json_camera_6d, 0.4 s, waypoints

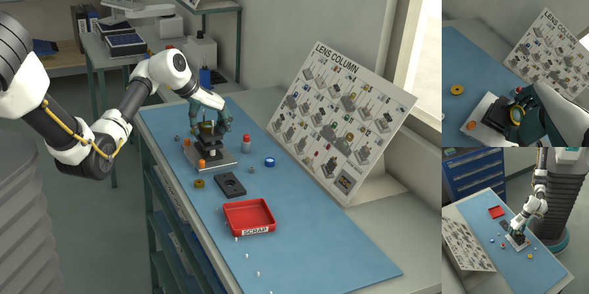R -34 -49 1315, -1 86 51, 93 -18 33, 45, tips 15 17 124, 21 76 125, 4 77 125, -12 77 121, -28 89 109. Base. Camera 1593, 1 -86 -51
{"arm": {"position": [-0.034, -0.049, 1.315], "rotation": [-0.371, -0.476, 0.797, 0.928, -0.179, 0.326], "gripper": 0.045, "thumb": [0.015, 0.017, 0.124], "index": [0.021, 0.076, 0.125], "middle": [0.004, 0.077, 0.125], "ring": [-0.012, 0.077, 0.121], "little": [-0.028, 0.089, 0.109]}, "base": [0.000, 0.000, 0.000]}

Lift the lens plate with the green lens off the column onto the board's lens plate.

{"arm": {"position": [-0.034, -0.062, 1.308], "rotation": [-0.371, -0.476, 0.797, 0.929, -0.178, 0.325], "gripper": 0.030, "thumb": [0.017, 0.039, 0.120], "index": [0.020, 0.063, 0.122], "middle": [0.004, 0.069, 0.123], "ring": [-0.013, 0.074, 0.121], "little": [-0.028, 0.087, 0.109]}, "base": [0.000, 0.000, 0.000]}
